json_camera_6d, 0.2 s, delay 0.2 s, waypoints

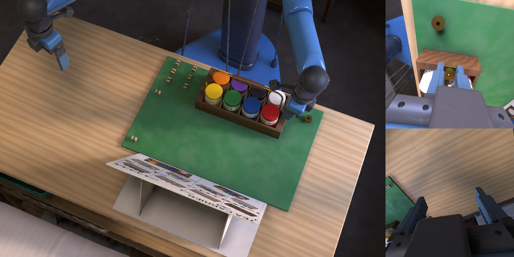R -409 -214 1633, 0 43 90, -76 -59 28, 94. L 294 -52 1724, -15 35 92, -42 82 -38, 23. Base. Camera 1614, 0 -43 -90
{"right": {"position": [-0.409, -0.214, 1.633], "rotation": [-0.649, 0.686, -0.328, -0.760, -0.587, 0.278], "gripper": 0.094}, "left": {"position": [0.294, -0.052, 1.724], "rotation": [0.893, 0.450, -0.025, -0.424, 0.820, -0.384], "gripper": 0.023}, "base": [0.000, 0.000, 0.000]}

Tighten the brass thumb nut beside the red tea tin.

{"right": {"position": [-0.409, -0.214, 1.633], "rotation": [-0.649, 0.686, -0.328, -0.760, -0.587, 0.278], "gripper": 0.094}, "left": {"position": [0.292, -0.050, 1.722], "rotation": [0.716, 0.684, -0.139, -0.687, 0.656, -0.311], "gripper": 0.017}, "base": [0.000, 0.000, 0.000]}
